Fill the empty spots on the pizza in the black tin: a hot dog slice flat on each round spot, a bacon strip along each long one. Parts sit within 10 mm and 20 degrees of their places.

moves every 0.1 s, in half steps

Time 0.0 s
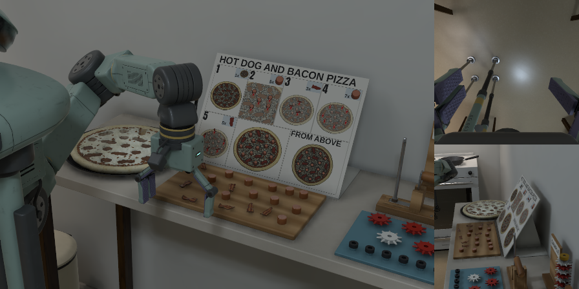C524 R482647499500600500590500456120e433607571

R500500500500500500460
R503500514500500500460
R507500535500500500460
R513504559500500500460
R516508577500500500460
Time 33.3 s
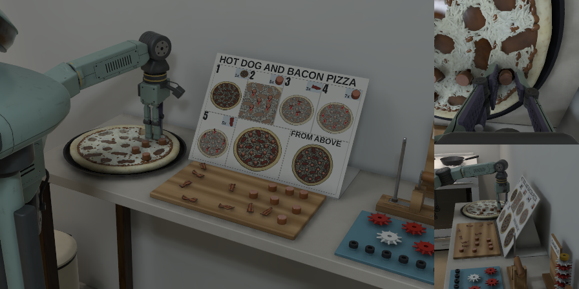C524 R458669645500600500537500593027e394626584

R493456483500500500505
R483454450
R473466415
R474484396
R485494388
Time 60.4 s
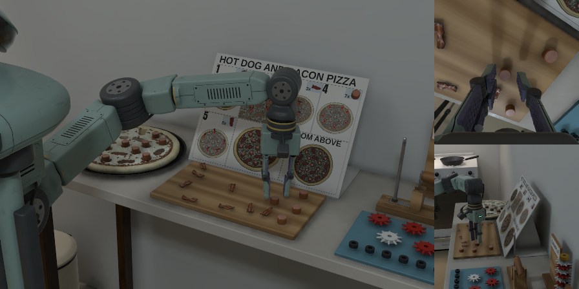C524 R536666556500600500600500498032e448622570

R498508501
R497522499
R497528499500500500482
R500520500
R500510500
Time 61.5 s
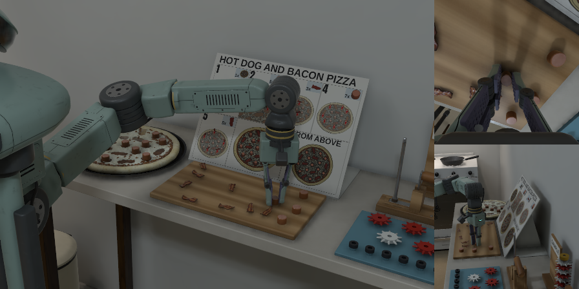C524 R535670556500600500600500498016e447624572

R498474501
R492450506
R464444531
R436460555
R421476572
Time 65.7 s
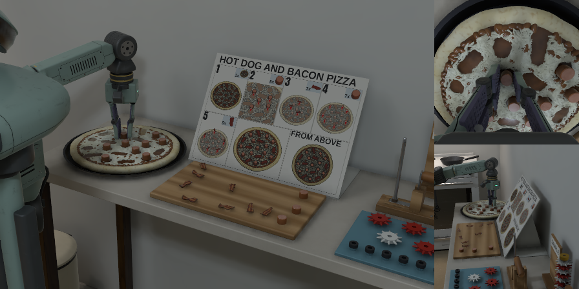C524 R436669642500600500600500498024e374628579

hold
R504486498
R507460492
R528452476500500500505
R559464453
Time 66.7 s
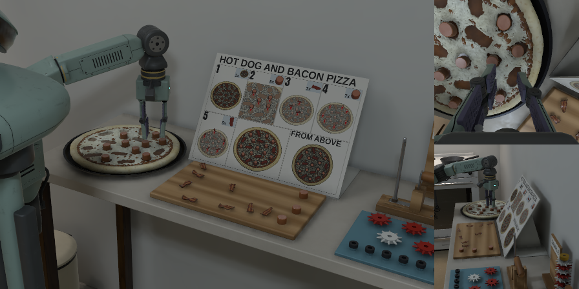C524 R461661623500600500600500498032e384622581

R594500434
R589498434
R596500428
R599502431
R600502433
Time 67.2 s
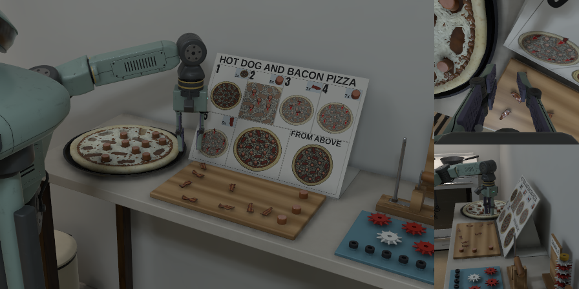C524 R486661605500600500600500498032e401620582

R599502436
R598504434
R597502435
R599496436
R602494436
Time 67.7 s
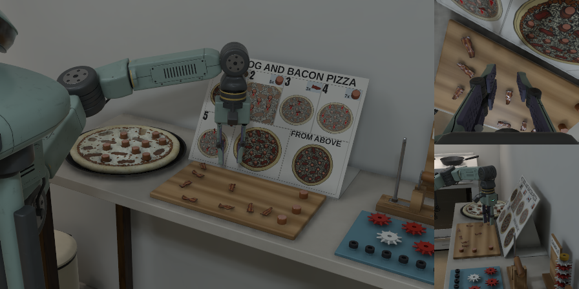C524 R512661588499600500600501498032e424619579

R603494434
R600498437
R599502443
R599508447
R597516448
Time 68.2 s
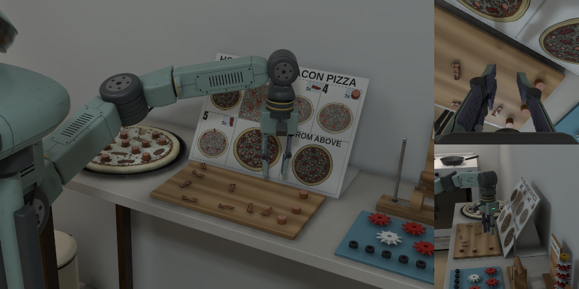C524 R538661572499600500600501498032e451620568

R585522455
R563524466
R539518479
R516510492
hold
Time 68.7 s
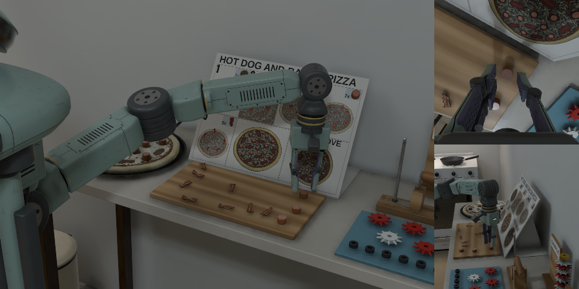C524 R553665564499600500600501498032e465623557

hold
hold
R499512503
R499524503500500500482
R499524503
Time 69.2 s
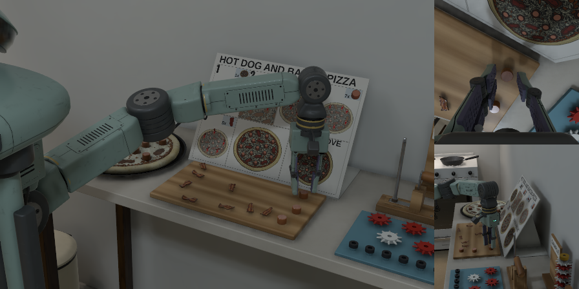C524 R553668564500600500600500498032e464624559

R499514503
hold
R500502500
hold
hold
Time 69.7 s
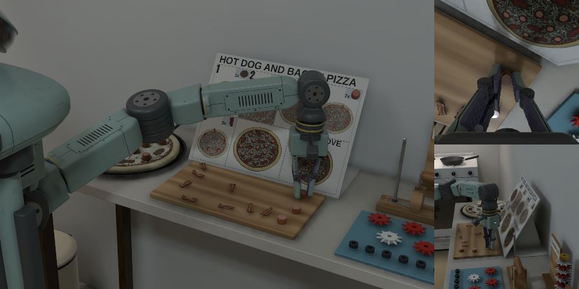C524 R553670564500600500600500498017e464625559

hold
R500502500500500500497
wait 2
R496476502
R488452507
R457446521
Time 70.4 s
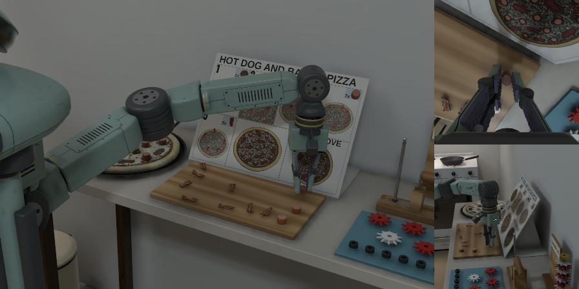C524 R552665565500600500600500498016e463623559

R423460539
R406480553
R404492554
R399500556
R398500559
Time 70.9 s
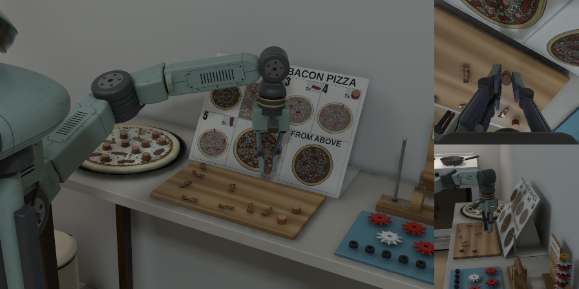C524 R529659577501600501600499498016e441618573

R397498562
R396496560
R398496559
R401496560
R402496564
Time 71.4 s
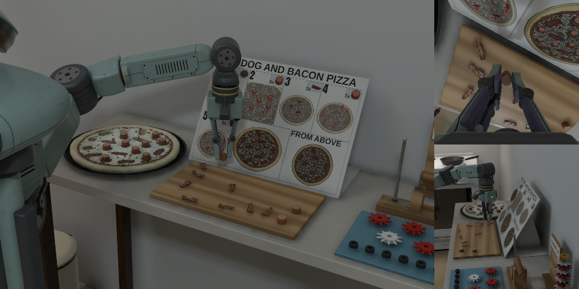C524 R503659593501600500600499498016e415618581

R405498564
R403498570
R404498574
R408500574
R412506572
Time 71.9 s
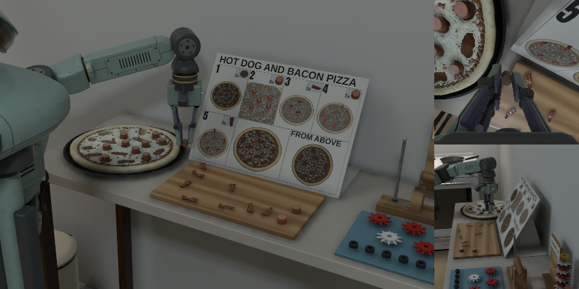C524 R480658609500600500600500498016e395620582

R411506575
R410502578
R414500578
R415500579
R415502579
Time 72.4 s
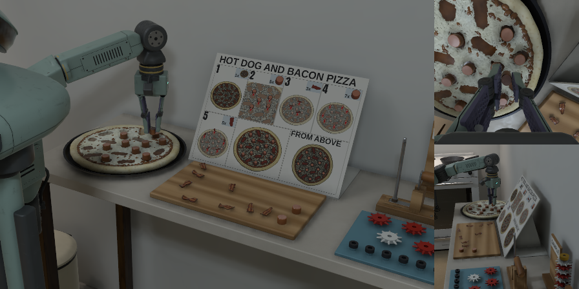C524 R457659629500600500600500498016e384623581

R417506578
R420516579
R430524576
R445524563
R461518546
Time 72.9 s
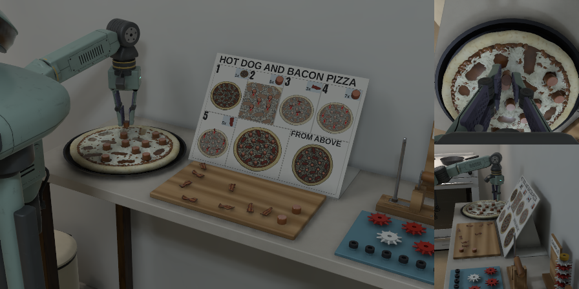C524 R436663651500600499600500498016e383625582

R483510523
hold
hold
hold
R503514501
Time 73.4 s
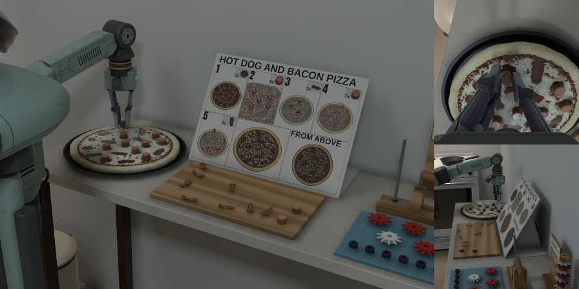C524 R433664654500600500600500498016e383626582

R504526503
R503528501
R503516501
hold
hold
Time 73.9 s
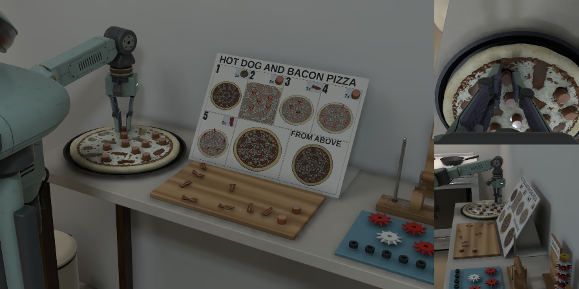C524 R434669654500600500600500498016e383628582

R500500500
R500500500
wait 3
R500502500500500500511
hold
hold
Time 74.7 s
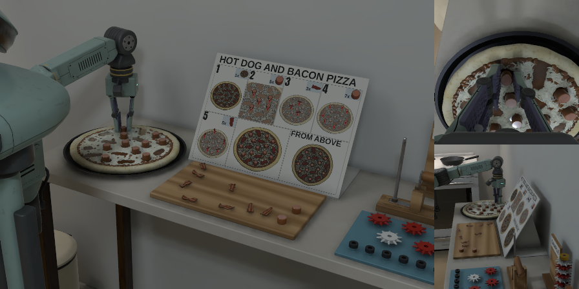C524 R434669654500600500600500498022e383628582

hold
R502488499
R506468494
R520454478500500500505
R546458450
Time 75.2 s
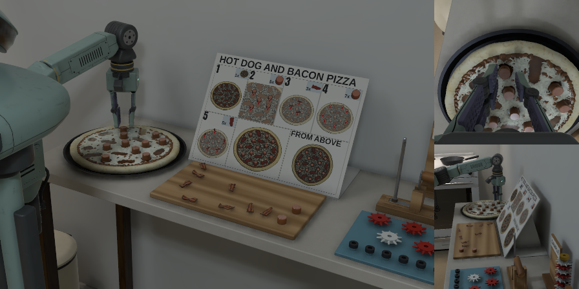C524 R436663652500600500600500498028e384626582

R564474429
R571490421
R576498421
R578500422
R583500422
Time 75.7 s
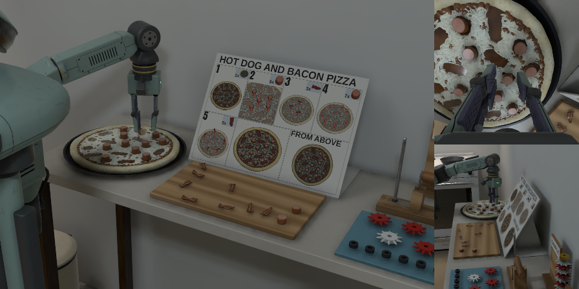C524 R454660632500600501600500498032e384623581

R579502424
R579504424
R578504425
R576502425
R578502425
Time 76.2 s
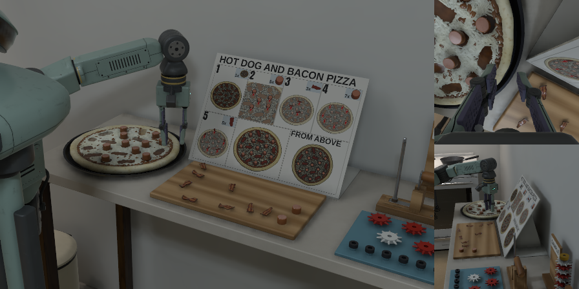C524 R475661612500600500600500498032e392622582

R579502424
R577500423
R577498420
R578498422
R579500424
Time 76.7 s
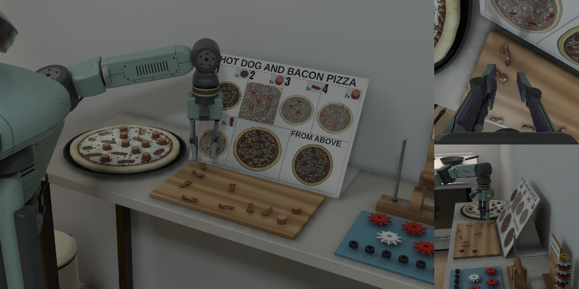C524 R495661592499600500600501498032e408619582

R581500423
R583500422
R586498422
R587498424
R587502424
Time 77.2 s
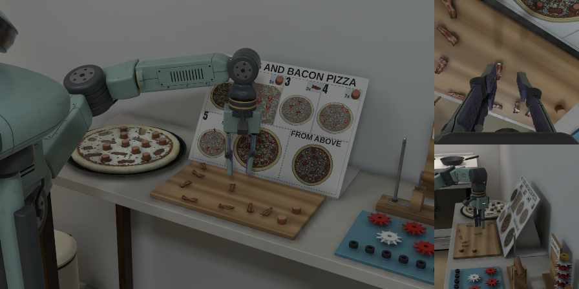C524 R515660574499600500600501498032e429618577

R587506426
R587508429
R584512432
R578520433
R566522442
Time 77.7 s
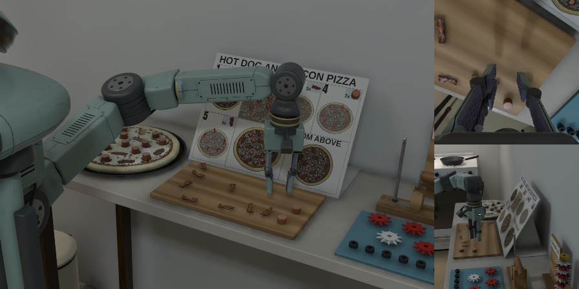C524 R539663553499600500600501498032e451619567

R553520451
R536512469
R516506487
hold
hold
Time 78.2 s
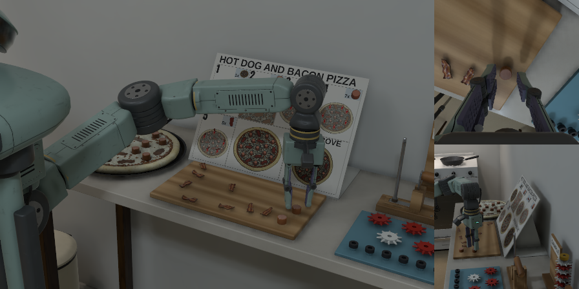C524 R547666546500600500600500498032e459621562

hold
R498512501
R496524502500500500482
R496524502
R498512501
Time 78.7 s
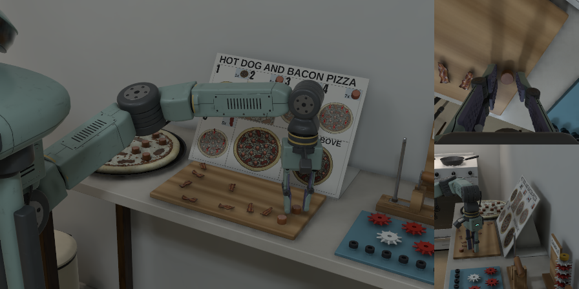C524 R546670546500600500600500498026e458622563

hold
hold
hold
R500502500
hold
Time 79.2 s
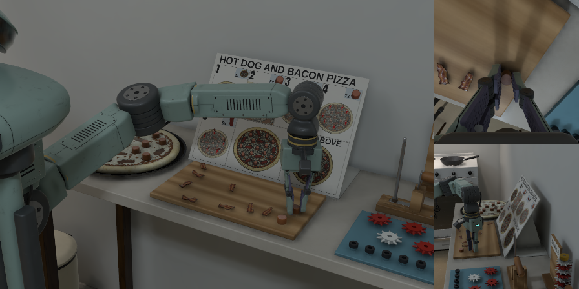C524 R546670546500600500600500498016e458622563

R500502500500500500497
hold
R498496501
R494474501
R483450507
R454446525
R424460545
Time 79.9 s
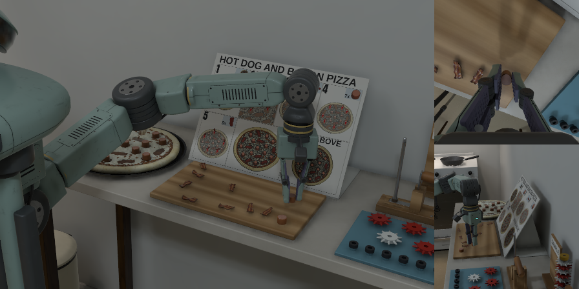C524 R542662548500600500600500498015e454618565

R409482558
R402496564
R401502560
R398502559
R401502557
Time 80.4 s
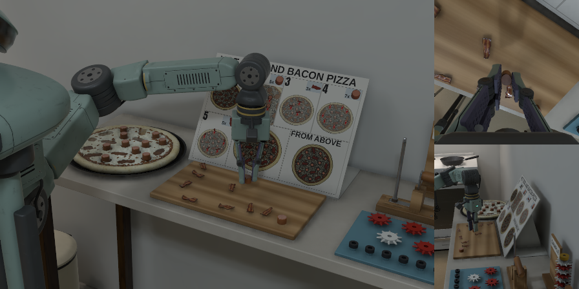C524 R517660564501600500600499498015e429617577

R404502558
R399502561
R397502562
R398500559
R401498557
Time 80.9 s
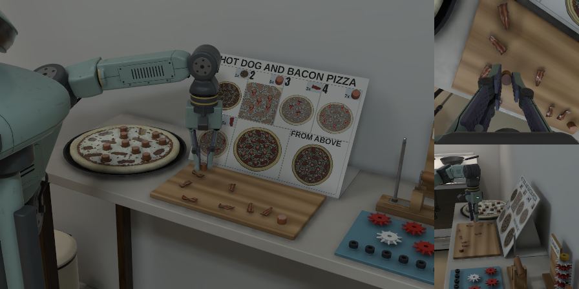C524 R491660579501600500600499498015e402619582

R401496557
R398496559
R396498560
R394500561e411502477
R395500558e413480465
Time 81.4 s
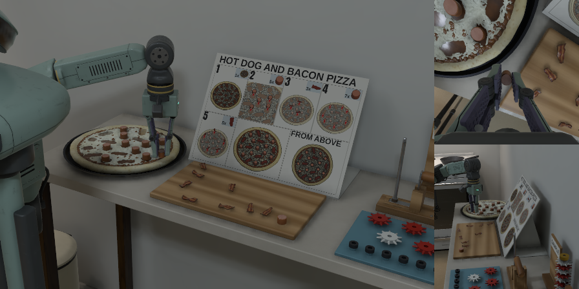C524 R467659593501600500600499498015e378622579

R396498556e421480463
R401502553
R402506555
R400504558
R400502558e449488464
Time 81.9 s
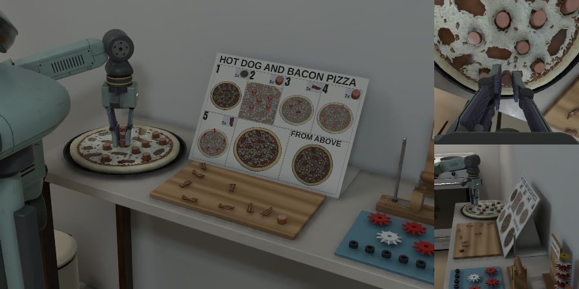C524 R437660610500600500600500498015e359623571

R405510555e453484464
R411520550e461500473
R426522544
R445516534
R471506518
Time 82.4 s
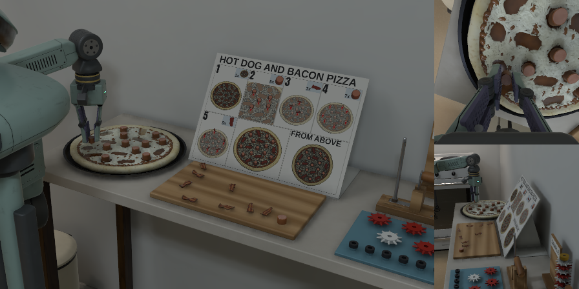C524 R417663621500600500600500498015e349623565

hold
hold
hold
hold
R498514501
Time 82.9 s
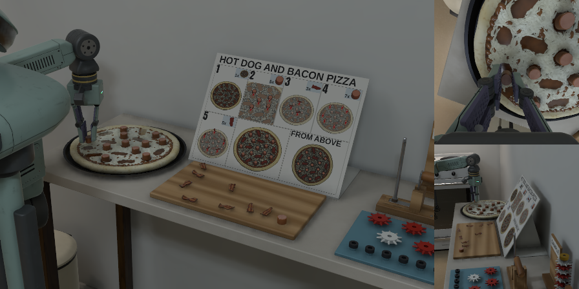C524 R415664623500600500600500498015e349623564

R496528502
R496528502
R498516501
hold
hold
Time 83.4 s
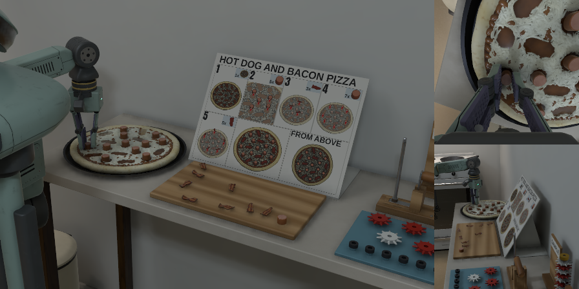C524 R414669623500600500600500498015e348626564

hold
R500500500500500500511
R498500501
hold
hold
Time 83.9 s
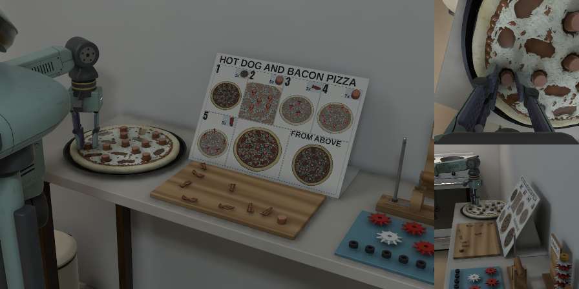C524 R414669623500600500600500498027e348626564

hold
hold
R504488498
R510464497
R529452482500498500505
R560462459500494500500
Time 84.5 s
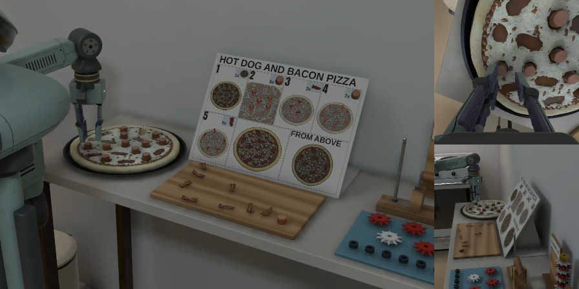C524 R418662621500600500600500499028e350623565

R583482440500492500500
R595494431500492500500
R597500430500494500500
R601502430498494501500
R599502431497492499500
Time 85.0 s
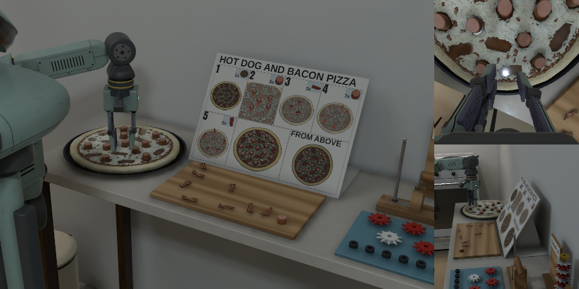C524 R443661603499600500600501506032e360617569

R595502436499492498500e556478520
R594502434499492498500e561474517
R594502434499492498500
R591502433499492498500e571498528
R586500431500494500500e573512531
